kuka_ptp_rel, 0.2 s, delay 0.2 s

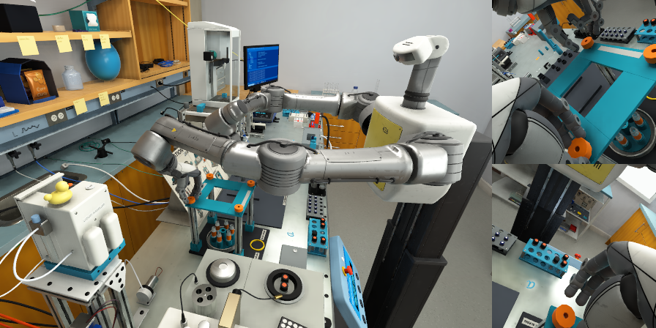R joints 86 30 -68 86 128 -94 -84, 546 13 247, -3 -3 -100, -94 34 2, 40, tips 14 23 134, 26 78 135, 6 78 136, -11 43 71. L joints 85 33 -67 46 124 -93 -89, 737 135 237, 0 -1 -100, 51 86 0, 19, tips 16 -33 134, 25 -69 135, 6 -68 134, -11 -46 60. Torso joints 853. Base. Camera 528 829 731, 4 -89 -46, -100 -6 3

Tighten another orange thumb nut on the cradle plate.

R: PTP_REL {A1 -0.01, A2 0.01, A3 0.05, A4 -0.17, A5 0.09, A6 -0.13, A7 -0.12}
R: GRIP(39.1)
L: PTP_REL {A1 -0.13, A2 0.39, A3 -0.09, A4 1.01, A5 0.13, A6 0.33, A7 0.43}
L: GRIP(4.0)
L: SET_thumb({thumb_x 0.0, thumb_y 1.1, thumb_z 0.0})
L: SET_middle({middle_x 1.0, middle_y -1.1, middle_z 0.1})
